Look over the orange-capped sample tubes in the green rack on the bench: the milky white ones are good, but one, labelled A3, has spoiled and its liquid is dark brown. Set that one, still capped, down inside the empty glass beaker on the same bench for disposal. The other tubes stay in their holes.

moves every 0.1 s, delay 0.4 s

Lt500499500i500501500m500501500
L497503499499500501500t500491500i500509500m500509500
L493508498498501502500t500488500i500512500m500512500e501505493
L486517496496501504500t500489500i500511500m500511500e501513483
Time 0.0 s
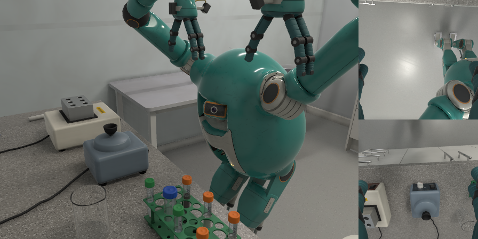C522 R500539473500600500552500415126t500425646i512574647m488574647e459516524 L546532405500600500447500585126t500575645i512426647m488426647e609511423

L478527494494502506500t500492500i500511500m500511500
L471534493492502508500t500494500i500511500m500511500
L467537493491502509500t500494500i500511500m500511500
L465538492490503509500t500494500i500511500m500511500
L464539491490503509500t500493500i500511500m500511500
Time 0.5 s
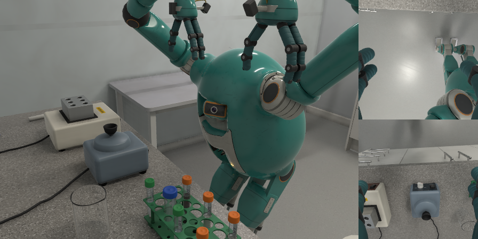C522 R500539473500600500552500415126t500425646i512574647m488574647e459516524 L542538403496600495448502585106t500562646i512439647m488439647e609514420

L463539490490503510500t500492500i500511500m500511500
L463540490490503510500t500492500i500511500m500511500
L465538490491503509500t500491500i500512500m500512500
L467534492492502508500t500491500i500512500m500512500
L473526494494501506500t500491500i500505500m500505500
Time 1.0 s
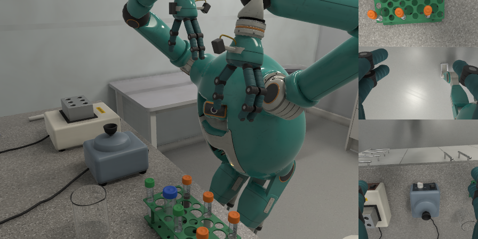C522 R500539473500600500552500415126t500425646i512574647m488574647e459516524 L523558398480596478452510587079t500553646i512456647m488456647e608520412

L482517495t500489500i500506500m500506500
L491509496t500488500
L497503498t500499499i500503499m500503499
Lt500496499i500505499m500505499
L500500500t500495500i500501500m500501500
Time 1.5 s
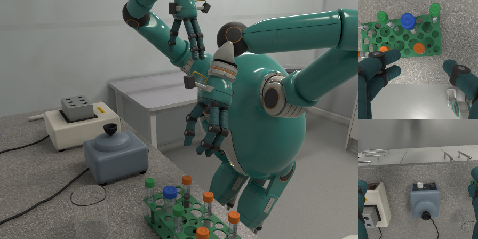C522 R500539473500600500552500415126t500425646i512574647m488574647e459516524 L506575393468588466453516587052t500539646i512470647m488470647e600519408

Lt500494500i500502500m500502500
L500501500t500492498i500504499m500504499
L498505497499500500500t500499500i500499500m500499500
L496510494498500501500
L493517491496500504500
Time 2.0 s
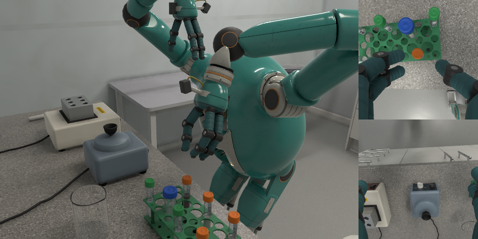C522 R500539473500600500552500415126t500425646i512574647m488574647e459516524 L505577393467588466453516587037t500529646i512475646m488475646e598518408

L491522490495500506500
L494523492496501505500
L496520495
L498514497499500501500
L499509499
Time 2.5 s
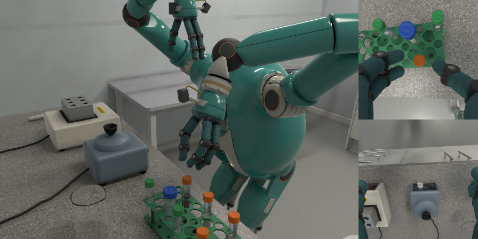C522 R500539473500600500552500415126t500425646i512574647m488574647e459516524 L502582389464585462452518586035t500527646i512475646m488475646e597518408

hold
L500501500
hold
hold
L499501500t500492500i500507500m500507500
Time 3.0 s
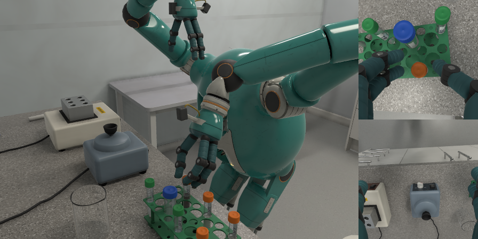C522 R500539473500600500552500415126t500425646i512574647m488574647e459516524 L501591387461583460452519586035t500527646i512474646m488474646e595520406

L499502500t500488500i500512500m500512500
Lt500491500i500508500m500508500
Lt500496498i500503499m500503499
Lt500497500i500503500m500503500
Lt500497499
Lt500494498i500504499m500505499
Lt500495498
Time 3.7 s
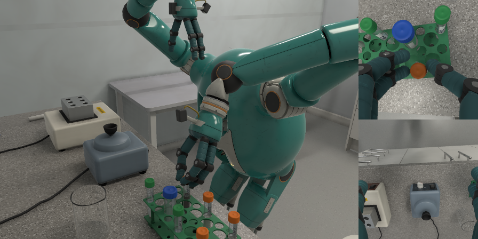C522 R500539473500600500552500415126t500425646i512574647m488574647e459516524 L500591387461583460452519586017t500517646i512483647m488483647e594520406

Lt500495498m500505498
L500499501t500495499i500502500
L500496501m500506498
L500490500i500501500
L500482500t500495498i500501499m500507498
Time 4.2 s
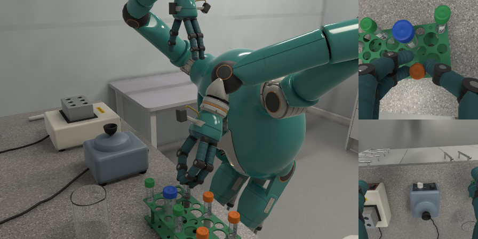C522 R500539473500600500552500415126t500425646i512574647m488574647e459516524 L500591387461583460452519586013t500515645i512487646m488484647e594520406

L500473500
L500462500
L497455500
L493453499t500495498i500501500m500508497e498495504
L484460497499502501500
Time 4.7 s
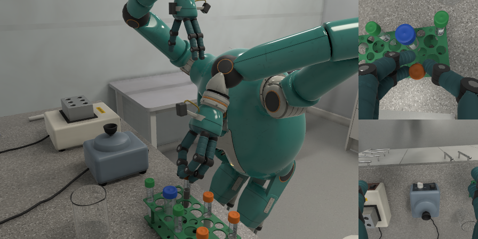C522 R500539473500600500552500415126t500425646i512574647m488574647e459516524 L501587387461583460452519586011t500514645i512489645m488484647e595519406

L469473495498504502500t500494498e477491503
L458485494497505503500e468494498
L453496492496506504500i500501500m500509497e466501493
L453502491496507505500t500494498e467504493
L454505490496507505500e467507493
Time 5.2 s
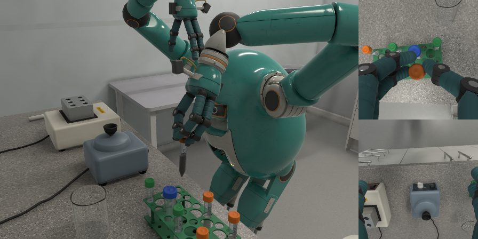C522 R500539473500600500552500415126t500425646i512574647m488574647e459516524 L497564387460582460453519586010t500514645i512490645m488484647e595516409

L454504490497507505500e466510493
L454503491497505504500t500495498i500499500m500508497e464513493
L461503492498503503500m500508498
L472503494e477508499
L484502497
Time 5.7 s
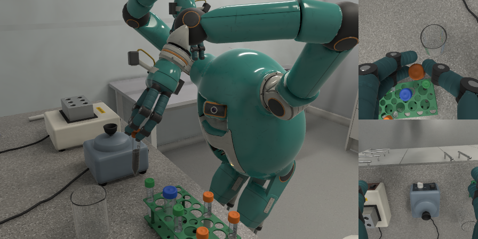C522 R500539473500600500552500415126t500425646i512574647m488574647e459516524 L473562382451577460462522590009t500513645i512491644m488484647e576516407

hold
hold
hold
hold
hold
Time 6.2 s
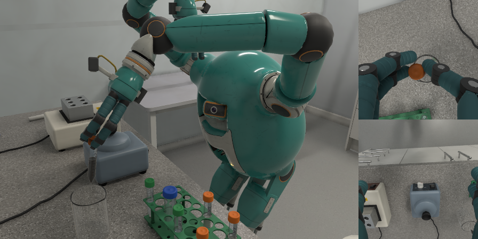C522 R500539473500600500552500415126t500425646i512574647m488574647e459516524 L455563378446575461466523591010t500513645i512490645m488483647e561521405

L497506499
L494514497e495509495
L492523496
L493529496e493512493
L494532498500500501500
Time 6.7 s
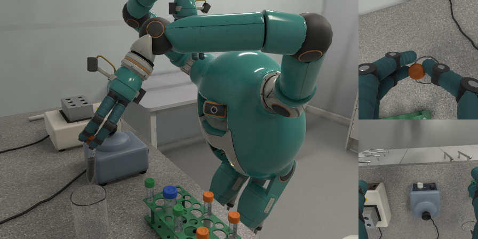C522 R500539473500600500552500415126t500425646i512574647m488574647e459516524 L455563378446574461466523591010t500513645i512490645m488483647e561521405

L495534498e494513493
L497533498e495515492
L498529497
L499522498
L499516500
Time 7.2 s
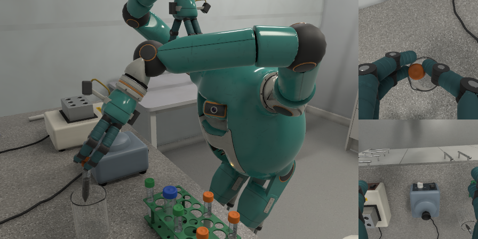C522 R500538473500600500552500415126t500425646i512574647m488574647e459516524 L451576377446574461465523591010t500513645i512490645m488483647e557526402

L499511500
L499507500
hold
L500501500t500496499m500509497
hold
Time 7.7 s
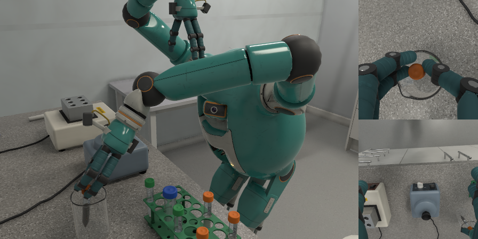C522 R500539473500600500552500415126t500425646i512574647m488574647e459516524 L450590376445574460465523591010t500513645i512490645m488483647e555531400

hold
Lt500498499m500504498
L501500501t500499500m500499500
Lt500501500i500498500m500498500
Lt500503500i500497500m500497500
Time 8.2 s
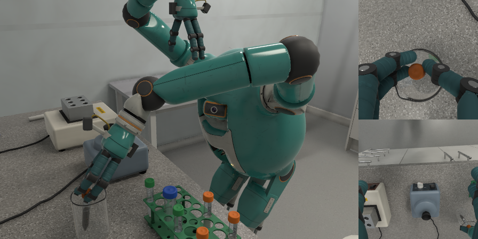C522 R500539473500600500552500415126t500425646i512574647m488574647e459516524 L450592376445574461465523591010t500514645i512490645m488484647e555531400

Lt500504500i500495500m500497500
Lt500504500m500497500
Lt500503500i500496501m500499500
L501496500t500508500i500490502m500495500
L501489501t500518500i500482502m500487500
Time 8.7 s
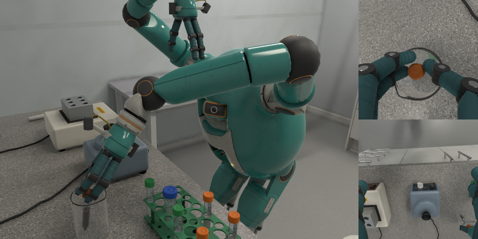C522 R500539473500600500552500415126t500425646i512574647m488574647e459516524 L450592376445574461465523591013t500515645i512489645m488481647e555531400

L503479503t500525500i500475501m500479500
L507470506t500526499i500475500m500478499
L512466508t500516500m500484499e515492500
L515465510t500507500
L518467512
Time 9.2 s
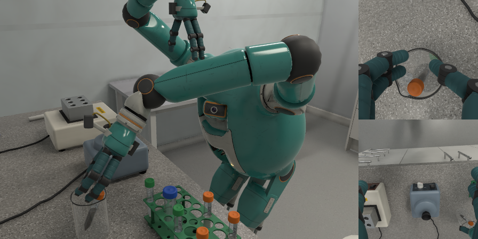C522 R500539473500600500552500415126t500425646i512574647m488574647e459516524 L450590376445574461465523591033t500526645i512477646m488474647e555530400

L519468514
L518474513
L513481510
L508488505
L503495502
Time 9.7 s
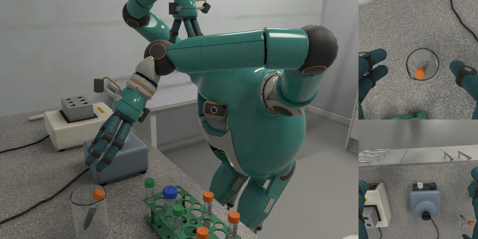C522 R500539473500600500552500415126t500425646i512574647m488574647e459516524 L457572381445574461465523591080t500550645i512453646m488452646e564526401

hold
hold
hold
hold
hold
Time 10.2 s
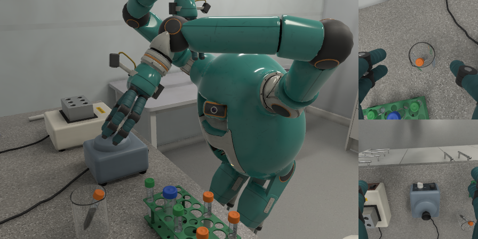C522 R500539473500600500552500415126t500425646i512574647m488574647e459516524 L463563385445574461465523591080t500550645i512452646m488452646e570523401

hold
hold
hold
hold
hold
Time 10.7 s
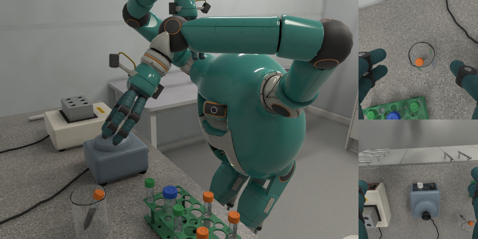C522 R500539473500600500552500415126t500425646i512574647m488574647e459516524 L463563386445574461465523591080t500550645i512452646m488452646e569523401

hold
hold
hold
hold
hold
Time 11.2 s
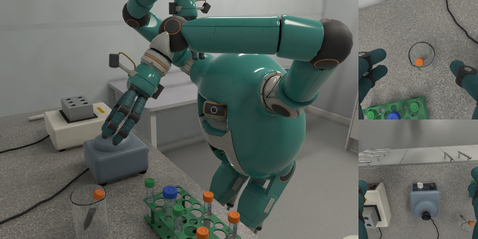C522 R500539473500600500552500415126t500425646i512574647m488574647e459516524 L463563386445574461465523591080t500550645i512452646m488452646e569523401

done
